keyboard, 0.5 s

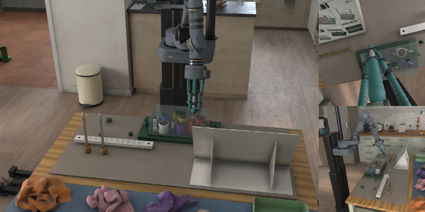R 143 934 1669, -5 93 -37, -94 -17 -30, 31. Base. Camera 1141, -1 48 88, 100 2 0

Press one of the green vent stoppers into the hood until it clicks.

> a18 f1 w23 i6 e1 j4 x6
